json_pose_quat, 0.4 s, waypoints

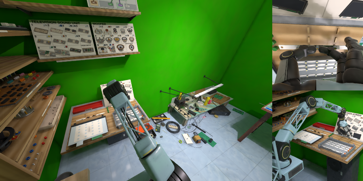R 922 -14 75, 1 -11 -99, 0 -99 11, 6, tips 0 -17 158, 30 95 177, 0 13 160, -30 94 176. Base. Camera 23 167 838, 77 -34 -54, -40 -91 0
{"arm": {"position": [0.922, -0.014, 0.075], "rotation": [0.057, 0.998, 0.000, 0.003], "gripper": 0.006, "thumb": [0.000, -0.017, 0.158], "index": [0.030, 0.095, 0.177], "middle": [0.000, 0.013, 0.160], "ring": [-0.030, 0.094, 0.176]}, "base": [0.000, 0.000, 0.000]}

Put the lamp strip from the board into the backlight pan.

{"arm": {"position": [0.772, -0.020, 0.096], "rotation": [0.054, 0.999, 0.000, 0.001], "gripper": 0.000, "thumb": [0.000, -0.010, 0.154], "index": [0.030, 0.094, 0.177], "middle": [0.000, 0.001, 0.154]}}
